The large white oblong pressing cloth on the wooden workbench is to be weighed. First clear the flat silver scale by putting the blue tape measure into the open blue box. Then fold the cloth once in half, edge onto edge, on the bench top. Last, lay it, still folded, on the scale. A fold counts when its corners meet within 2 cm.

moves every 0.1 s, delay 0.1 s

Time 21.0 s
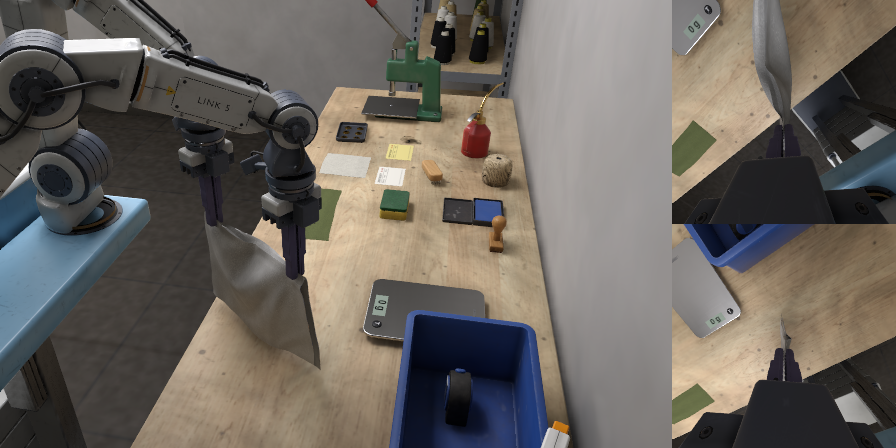C532 R483637435500600501426501433002e416551411 L447637475500600500426500433002e386532484

R458496484500525501500 L497496509501525501500
R457498485500525501500 L497498508501525500500
R456499487500525501500 L498500506500524500500
R456500488500524500500 L499501505500524500500
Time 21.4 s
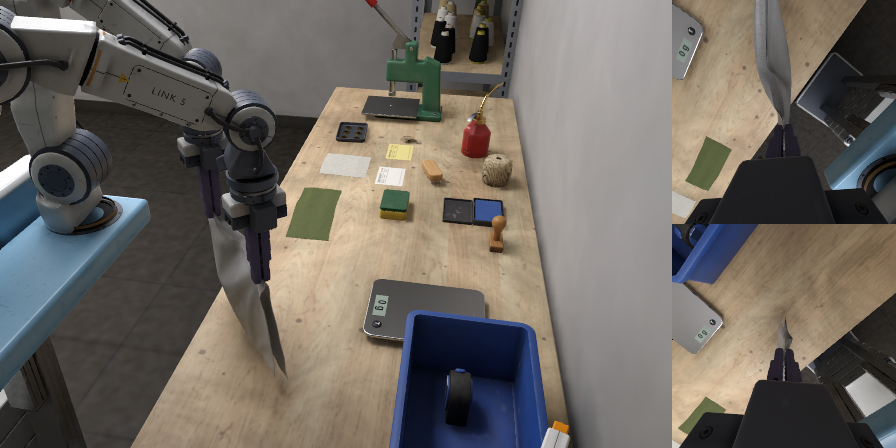C532 R470635430500600500411500455002e406543407 L446635478500600500411500455002e384532484

R456501489500524500500 L500501504500524500500
R457502490500524500500 L500502503500525500500
R457503492500524501500 L501503501500525500500
R457504494500524501500 L502504500500525500500
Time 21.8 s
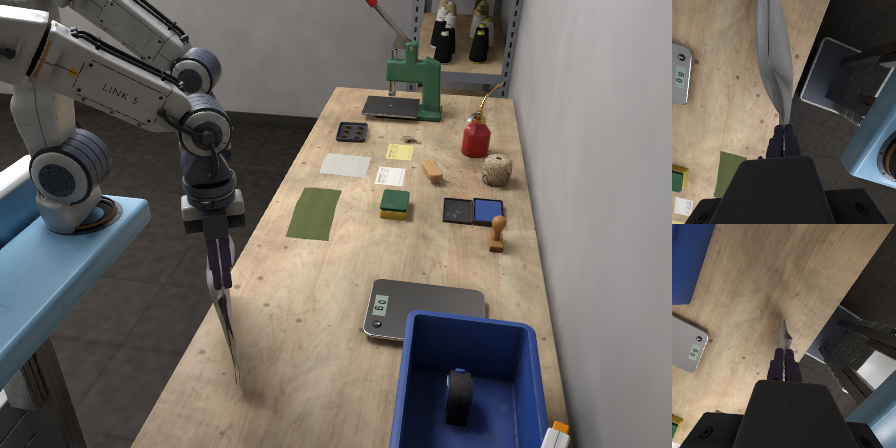C532 R456636426500600500402501480002e395537404 L445636479500600500402500480002e384532484

R457505495500524501500 L503505498500524500500
R459505496500523500500 L503504498500523500500
R464504496500521500500 L503504498500520500500
R475503498500515500500 L502503498500514500500
